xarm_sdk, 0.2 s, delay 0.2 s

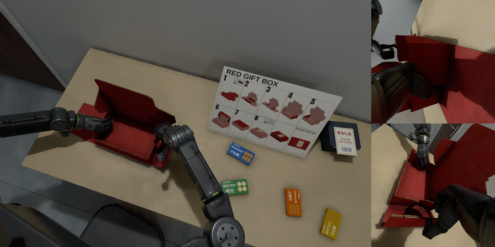R 520 -63 129, -2 -5 -100, 34 94 -5, 8, tips 12 11 91, 16 27 66, 5 36 62, -8 34 56, -18 33 50. L 497 214 22, 65 -1 -76, 3 100 1, 0, tips 12 -34 103, 17 -44 105, 4 -43 105, -10 -42 102, -23 -40 92. Base. Camera 286 -288 1027, 34 19 -92, 48 -88 0
right.set_servo_cartesian([520.5, -63.0, 128.7, -177.0, -0.2, 159.9])
right.set_gripper_position(89)
right.move_thumb(12.3, 10.6, 91.0)
right.move_index(16.4, 26.9, 65.9)
right.move_middle(5.1, 36.5, 62.4)
right.move_ring(-8.2, 33.7, 55.7)
right.move_little(-18.0, 32.8, 50.3)
left.set_servo_cartesian([496.9, 213.6, 22.5, 179.3, 40.5, 177.8])
left.set_gripper_position(0)
left.move_thumb(12.3, -33.8, 103.5)
left.move_index(16.8, -44.0, 105.1)
left.move_middle(3.9, -42.7, 104.9)
left.move_ring(-10.0, -41.5, 101.8)
left.move_little(-22.7, -40.4, 92.0)
base.move(0.0, 0.0, 0.0)

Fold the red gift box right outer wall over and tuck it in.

right.set_servo_cartesian([519.6, -51.9, 132.3, -177.0, -0.3, 159.8])
right.set_gripper_position(87)
right.move_thumb(13.1, 11.5, 90.5)
right.move_index(16.3, 26.8, 65.9)
right.move_middle(5.1, 36.5, 63.2)
right.move_ring(-8.3, 33.6, 56.2)
right.move_little(-17.6, 33.5, 50.3)
left.set_servo_cartesian([497.7, 214.0, 14.2, 179.2, 42.1, 177.6])
left.move_thumb(16.2, -62.1, 88.3)
left.move_index(16.4, -27.9, 97.3)
left.move_middle(4.5, -35.2, 100.9)
left.move_ring(-10.0, -39.6, 100.8)
left.move_little(-21.9, -39.0, 91.1)
base.move(-0.1, 0.0, 0.0)
